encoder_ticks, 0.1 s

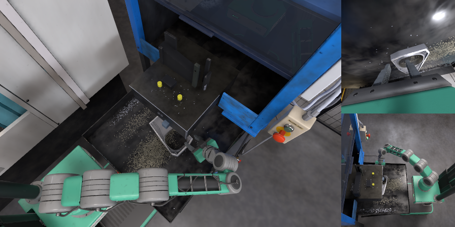R joints 45 69 11 46 -81 54 -54, 557 -175 58, 13 69 -72, -98 19 0, 50. Torso joints 393. Camera 283 -311 1059, 29 29 -91, 66 -75 -3
2560,2831,2168,2567,1124,2665,1432,50,393

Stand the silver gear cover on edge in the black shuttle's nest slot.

2554,2808,2211,2592,1151,2603,1414,50,393
